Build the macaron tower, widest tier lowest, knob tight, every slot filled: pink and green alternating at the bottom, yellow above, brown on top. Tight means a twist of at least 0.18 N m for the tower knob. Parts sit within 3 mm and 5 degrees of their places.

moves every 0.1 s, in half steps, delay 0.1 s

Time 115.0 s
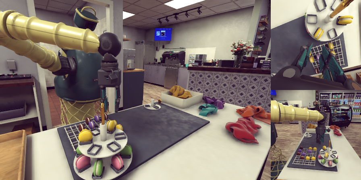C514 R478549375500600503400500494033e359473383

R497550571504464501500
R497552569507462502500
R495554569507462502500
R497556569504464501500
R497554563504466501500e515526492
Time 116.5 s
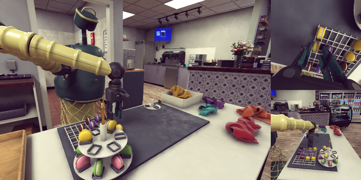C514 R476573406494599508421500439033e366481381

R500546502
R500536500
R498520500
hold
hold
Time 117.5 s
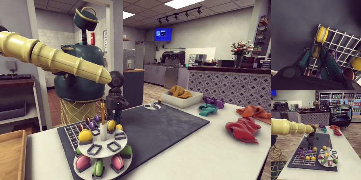C514 R475583406494599508420500439021e368485380

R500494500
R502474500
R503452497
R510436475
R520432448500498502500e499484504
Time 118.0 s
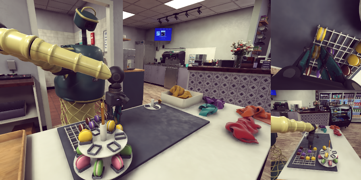C514 R476576405494600508421500439022e367483380

R531444426500494502500e511496501
R539460416500494500500
R544466411500496500500
R546464410498496500500
R545464406498494499500
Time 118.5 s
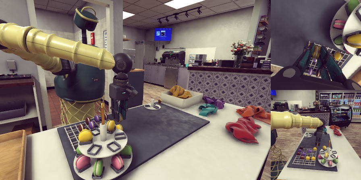C514 R485563383493599509423500436021e371481381

R541466407498494499500
R538468406498496500500
R538468404498496500500
R523470402498494499500
R502474401498494499500
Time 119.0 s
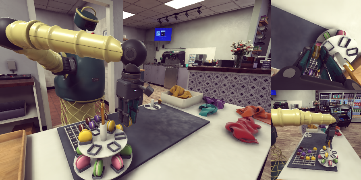C514 R496553357493599509426501433021e384481383

R471488408498494499500
R449504420498496500500
R451520446498496500500
R470528472
R489520490
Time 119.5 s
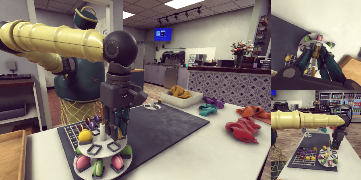C514 R487554337493599508429501429021e383485382

hold
hold
hold
hold
R500504500
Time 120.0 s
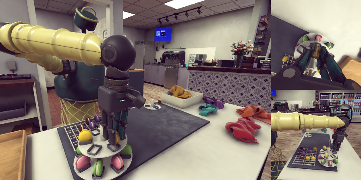C514 R486555336493599508429500429021e382486382

R498510500
R498516500
R498518500
R500512502
hold
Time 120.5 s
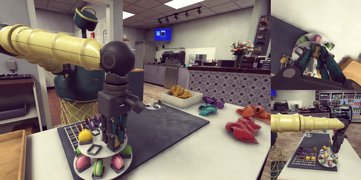C514 R486559336493599508429500429021e382487381

hold
hold
hold
hold
hold
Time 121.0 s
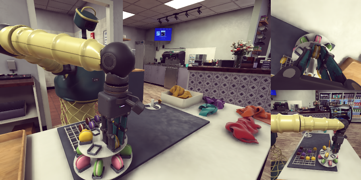C514 R486559336493599508429500429021e382487381

hold
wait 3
R500498502500500500514
R500498500500500500512
hold
R500498502
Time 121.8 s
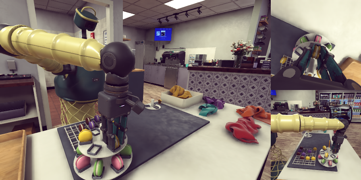C514 R486559336493599508429500429021e382487381

hold
hold
R500490500
R498470500
R504448509
